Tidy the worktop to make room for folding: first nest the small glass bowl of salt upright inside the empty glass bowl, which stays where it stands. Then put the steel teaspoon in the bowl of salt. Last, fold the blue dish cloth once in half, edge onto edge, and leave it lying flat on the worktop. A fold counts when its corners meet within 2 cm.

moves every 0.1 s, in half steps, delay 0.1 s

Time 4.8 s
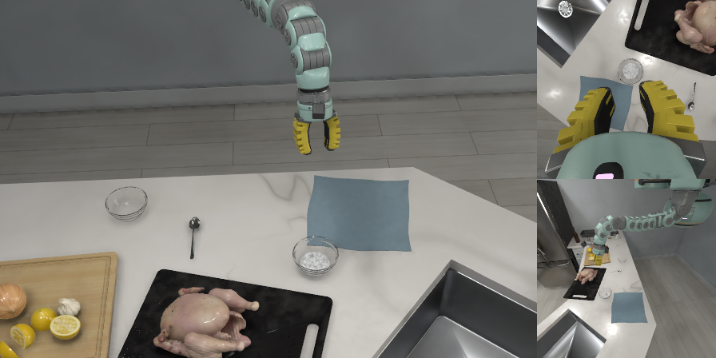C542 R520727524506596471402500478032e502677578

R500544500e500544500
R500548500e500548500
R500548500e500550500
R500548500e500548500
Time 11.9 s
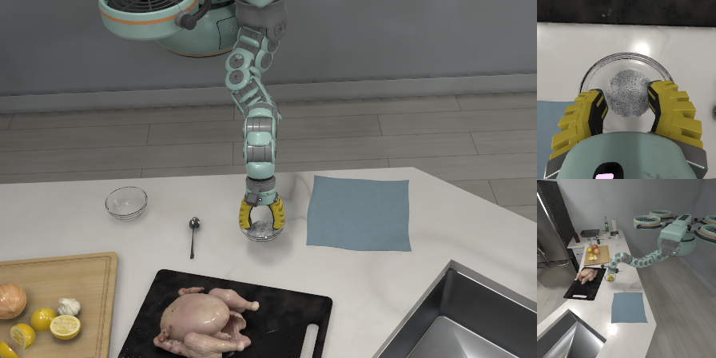C542 R486795537499596471400501507051e490758590

R396500542501524502500
R396498542501524502500
R396498542500526500500
R396500542500526500500
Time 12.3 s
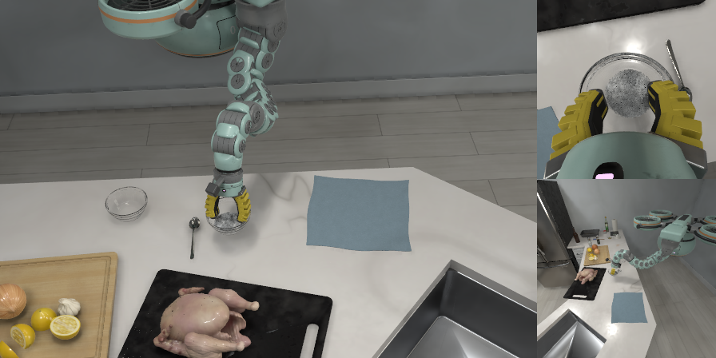C542 R466795545493595471403500523051e485761593

R396500542501526502500
R398500542501526502500
R398498542500524500500
R398498542500524500500e432490523
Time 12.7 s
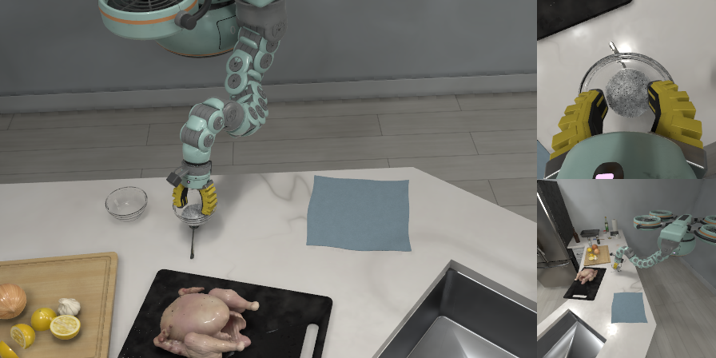C542 R444795553488595473409500541051e474763595

R398498542500524500500e428492525
R400500541500524500500e423490529
R401500543500524500500e419492530
R399498543500526500500e418492532
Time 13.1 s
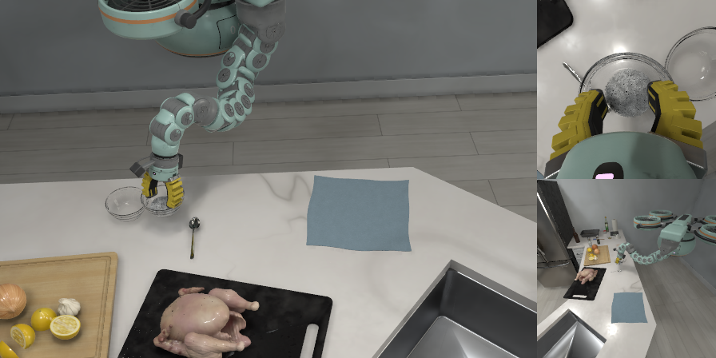C542 R423795562484596475417500556051e459761600

R400496541501526502500e416488533
R409496536501522502500e424488531
R429500529500516500500
R457498517498510501500
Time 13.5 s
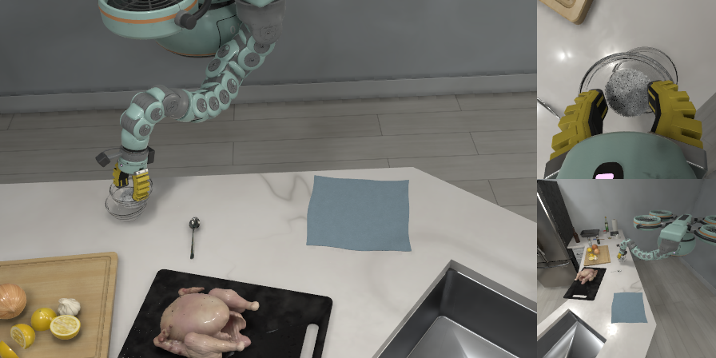C542 R403796570479596480428499570051e442759607

R484500508
hold
hold
hold
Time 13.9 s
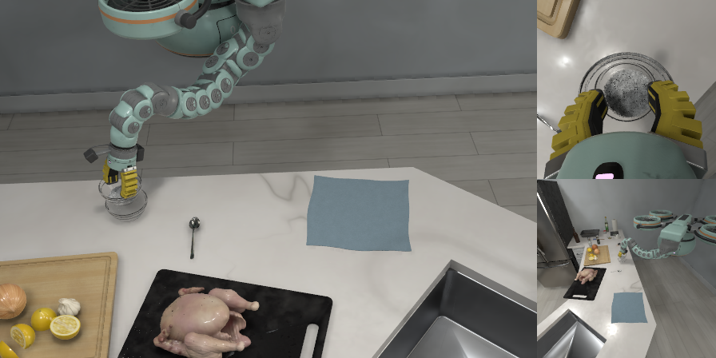C542 R397795572479596480432500573051e437758609

hold
hold
hold
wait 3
R500518500
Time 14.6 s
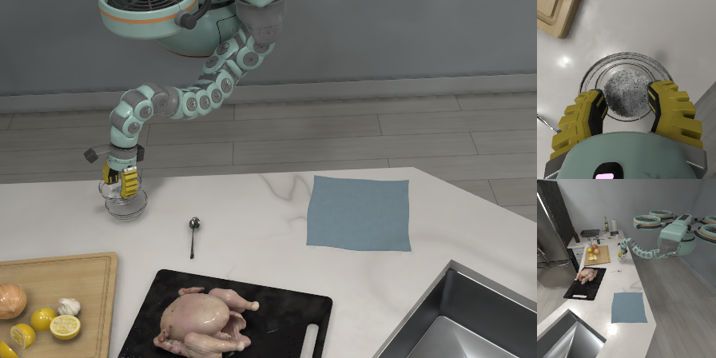C542 R397795572478596480431500573051e437758609

R502538499
R504550499
R504546499
R502536499
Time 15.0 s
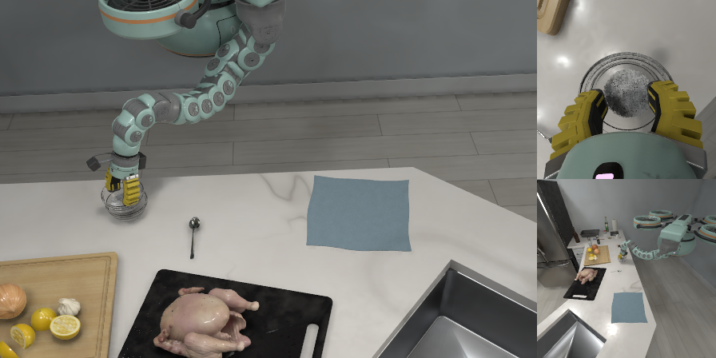C542 R398803572479596480431500573051e438763609

R500524500
R500516500
R500516500499500498490
R501516502501500497490
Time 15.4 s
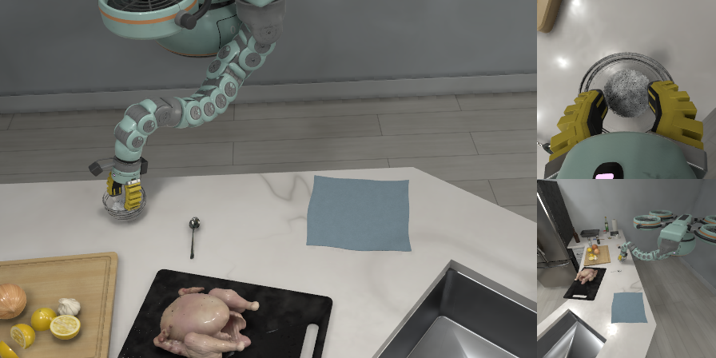C542 R398806572478595480432500573051e439766609

R501516502501500497490
hold
R499516503499500498490
R499514503499500498490
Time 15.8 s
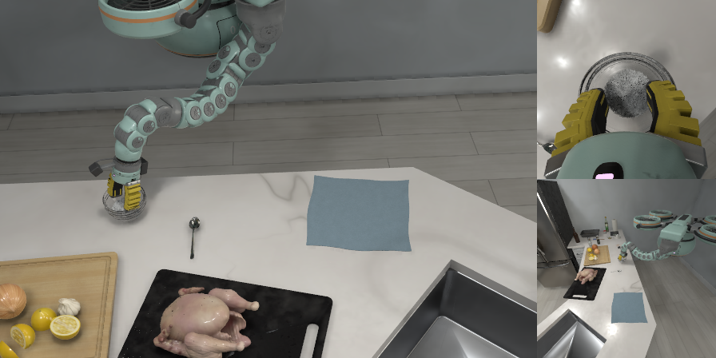C542 R398806572478595480432500573046e439766609

R499514503501500497490
R499512503502500499490
R500504500500500500493
hold
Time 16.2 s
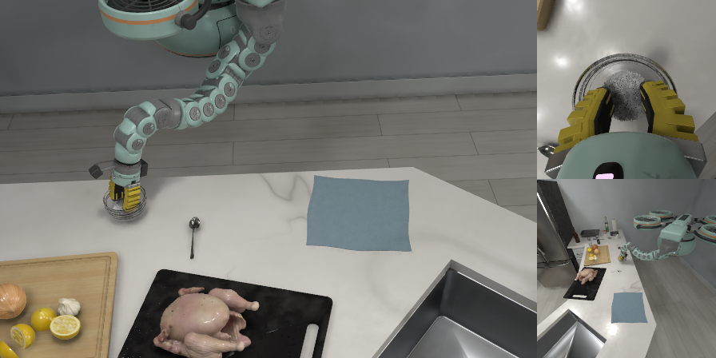C542 R398808572478596480432499573032e439766609

R500500500
hold
hold
R500476500
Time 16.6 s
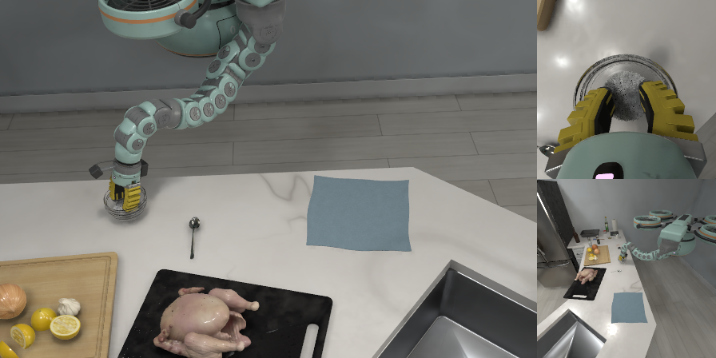C542 R398808572478596480432500573031e439766609

R504450499500498500491
R521436488501488497500
R547444477506476494500
R577472461511460490500
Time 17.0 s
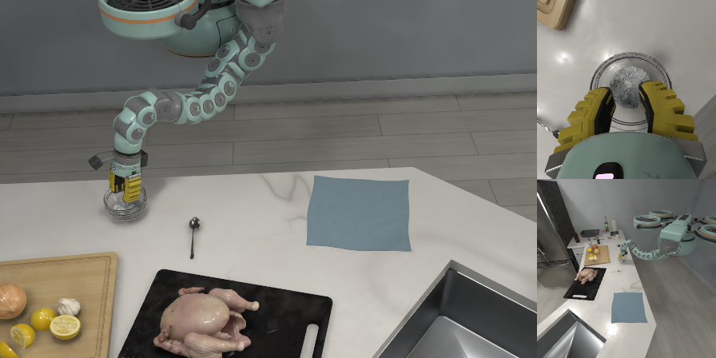C542 R401798571481596480428500569031e439762608

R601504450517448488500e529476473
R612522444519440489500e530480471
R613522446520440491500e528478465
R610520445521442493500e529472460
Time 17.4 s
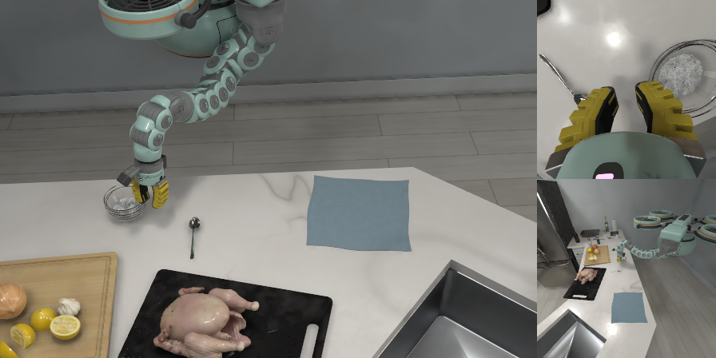C542 R421799561494599487408500538024e445757602

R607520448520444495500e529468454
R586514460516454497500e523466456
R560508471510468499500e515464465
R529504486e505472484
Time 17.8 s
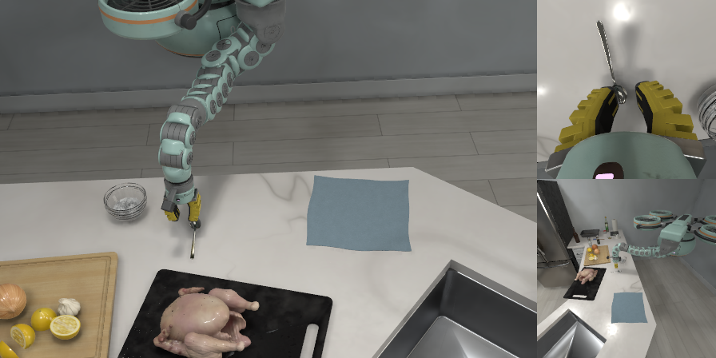C542 R441803552500600499400500503024e450750593

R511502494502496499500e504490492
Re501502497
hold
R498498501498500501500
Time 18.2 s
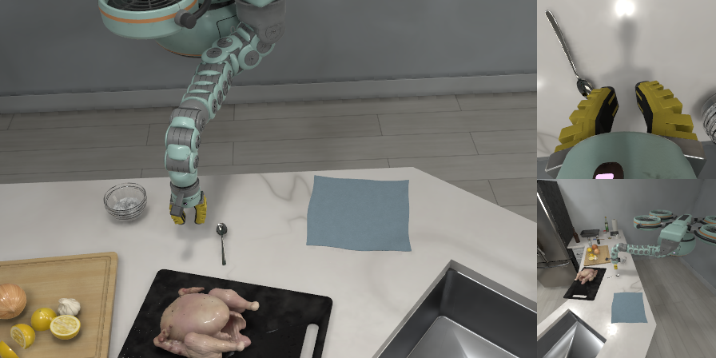C542 R443803551500600501400500499024e451747591

hold
hold
R523510494500494500500e509486497
R547520490500490500500e518486492
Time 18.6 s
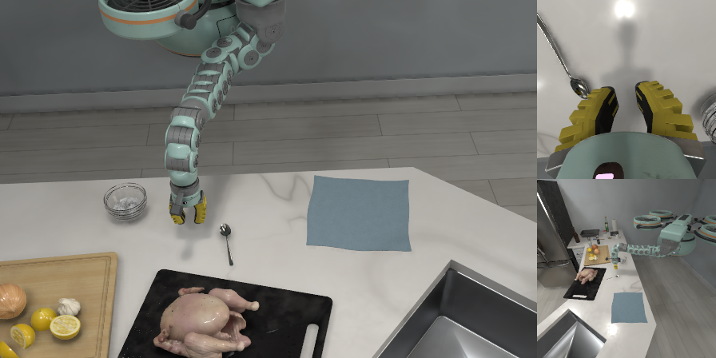C542 R443803551500600500400500499024e451747591

R569528487500486500500e536494488
R580534485500484500500e543514485
R581536485500482500500e549518483
R569536487500486500500
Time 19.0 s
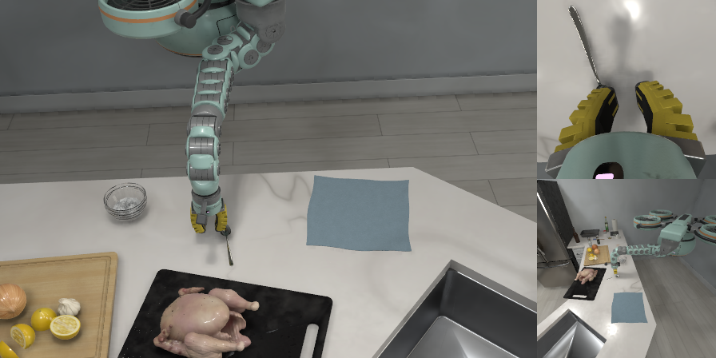C542 R458809548500600500401500488024e458746589

R543536489500490500500
R520540495
R504534499
R500524500
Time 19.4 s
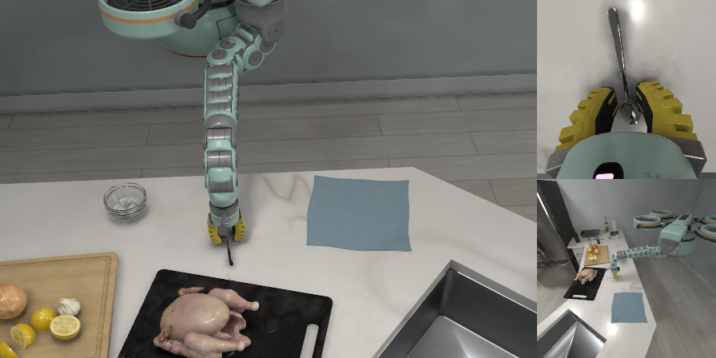C542 R466817547500600500402500482024e465751585

R500512500
hold
hold
R500510500500500500496
Re503524503
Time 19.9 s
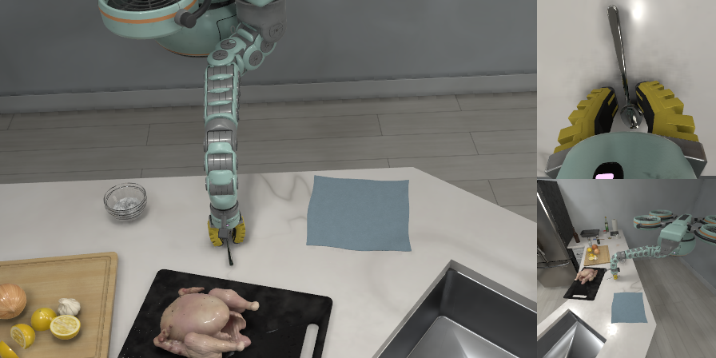C542 R466818547500600501402500482025e465752585

Re509538507
Re511536509
R498510501498500501500e510532505
Re515534506
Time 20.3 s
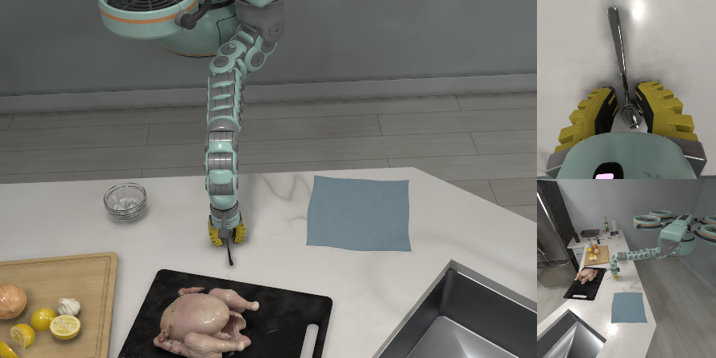C542 R466818547500600501402500482023e466756586

Re518534502
Re518528504
Re517528500
R498510501500500500500e516526499
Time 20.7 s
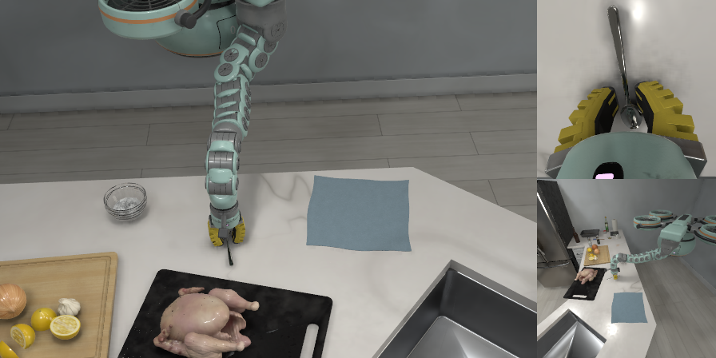C542 R466818547500600500402500482023e469762587

Re515522499
R499510503
Re512522498
hold
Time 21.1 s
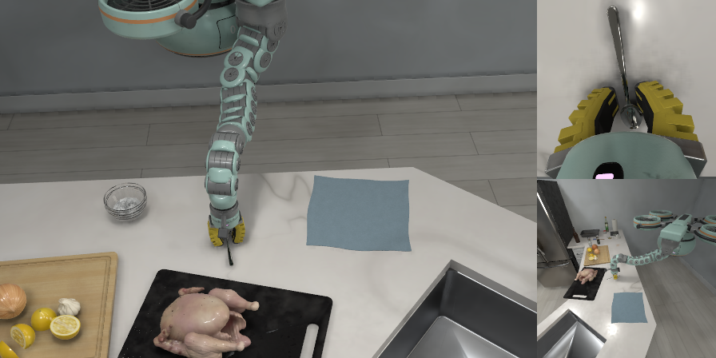C542 R466818546500600500402500482023e472765587

Re510520499
hold
hold
R499510503e504514501
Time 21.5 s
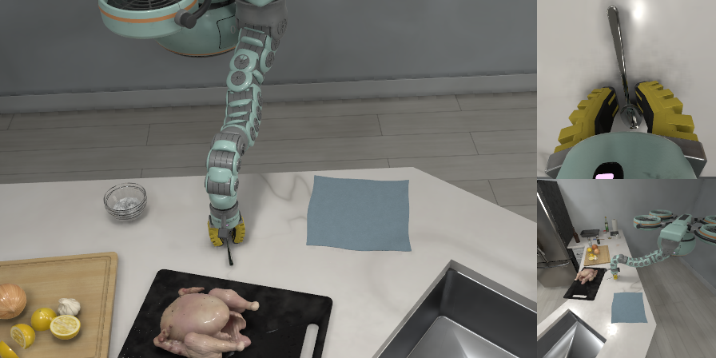C542 R466818546500600500402500482023e474768586

Re506520500
R501510502
hold
hold
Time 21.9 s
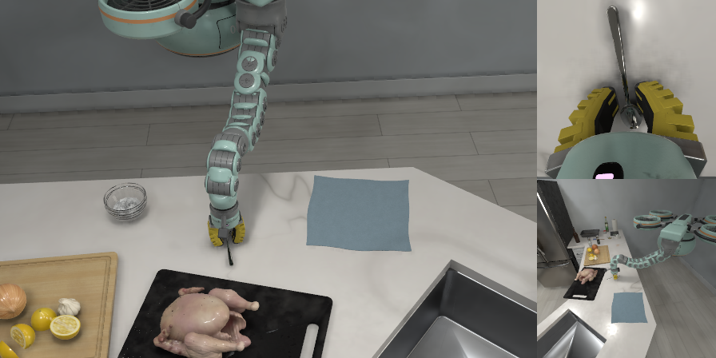C542 R466818546500600500402500482023e474769586

R499510503
hold
R501510502
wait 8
Re503492503
Re506488504
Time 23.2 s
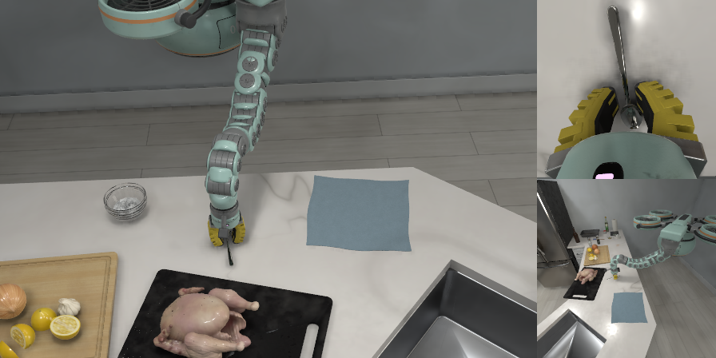C542 R466818547500600500402500482023e474770586

Re510480503
hold
R501508502e518470502
Re522470503
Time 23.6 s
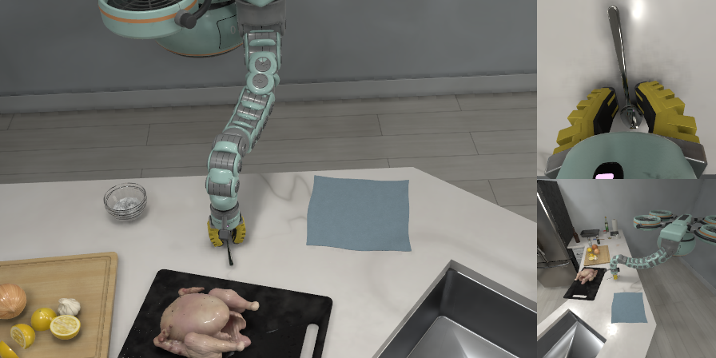C542 R466818546500600502402500482024e475768585

Re520478497
Re518484498
Re518484496
R501510502e519478493
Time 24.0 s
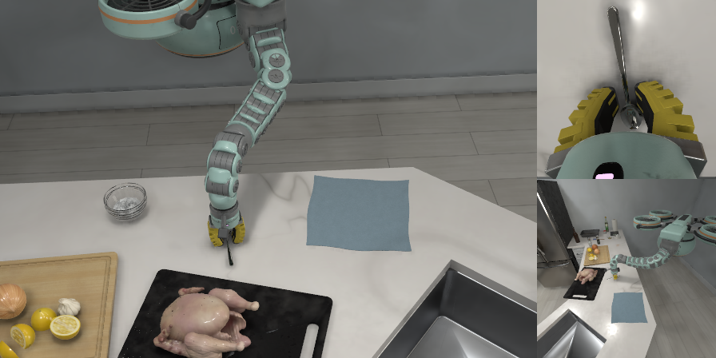C542 R466818546500600500402500483023e478763585

Re516478492
R501510502500500500490e514478491
R501506497500500500490e507484491
R501500491500500500490
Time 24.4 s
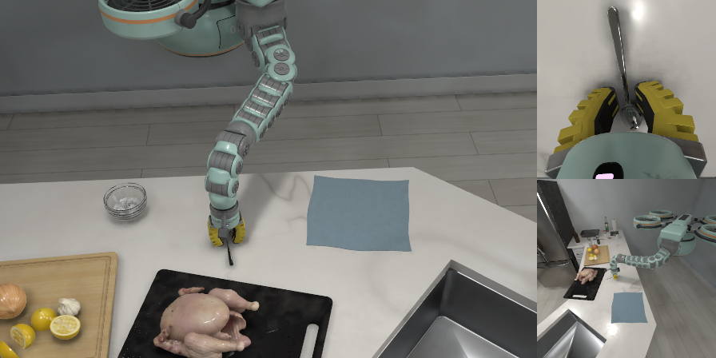C542 R466818546500600500402500483023e481758584

R501500489498500501490
R499500492500500500484
R499500498500500500500
hold
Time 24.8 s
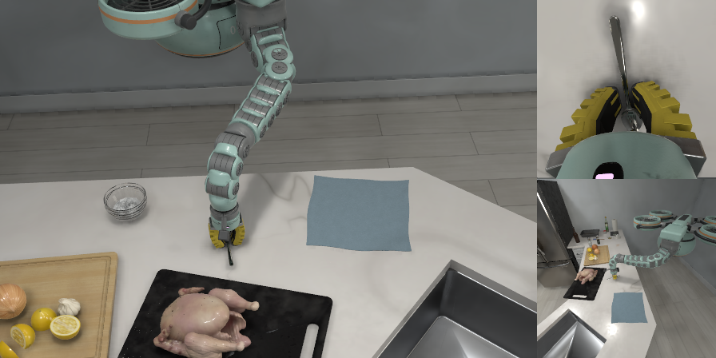C542 R466818545500600500402500482013e481757582

R500500500
hold
hold
hold
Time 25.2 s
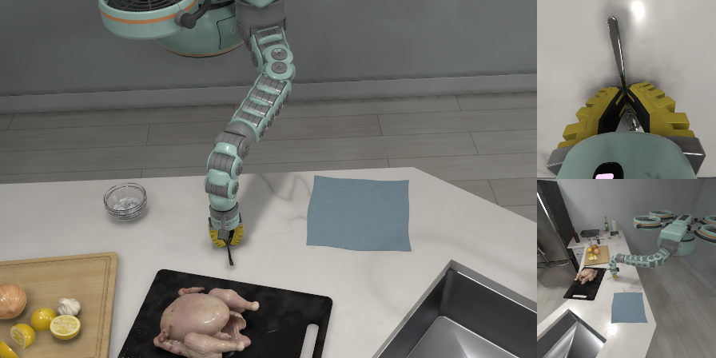C542 R466818545500600500402500482003e481756582

R500500500
hold
hold
hold
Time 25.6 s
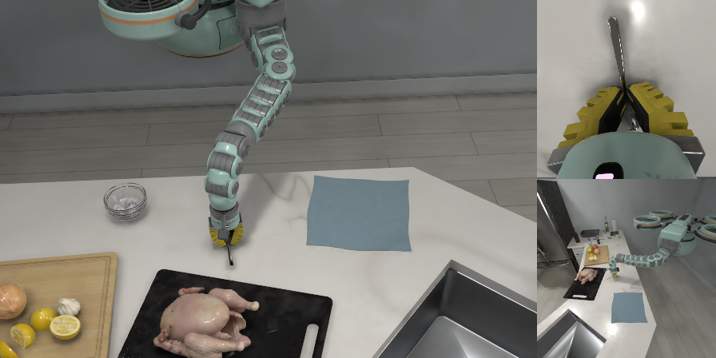C542 R466817545500600500402500482002e481756582

hold
R500476500
R497450503
R483430506498502501500e501450504
R463430515496504499500e491444510
